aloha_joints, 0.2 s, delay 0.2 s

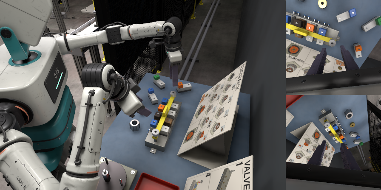R joints 80 49 -44 121 91 -95 45, 444 -136 1132, 38 40 -83, -45 87 22, 46. L joints 90 13 -67 55 -105 103 -141, 612 119 1031, 8 -4 -100, 0 100 -4, 46. Torso joints 368. Base. Camera 422 -597 1606, 4 74 -67, 99 -9 -4
[1.569, 0.235, -1.178, 0.958, -1.829, 1.799, -2.462, 0.36, 1.393, 0.859, -0.773, 2.114, 1.584, -1.656, 0.788, 0.36, 0.368, 0.000, 0.000, 0.000]

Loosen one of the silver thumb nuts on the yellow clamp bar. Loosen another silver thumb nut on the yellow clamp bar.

[1.564, 0.133, -1.234, 0.755, -1.825, 1.788, -2.775, 0.36, 1.433, 0.704, -0.909, 1.948, 1.523, -1.770, 1.463, 0.36, 0.368, 0.000, 0.000, 0.000]
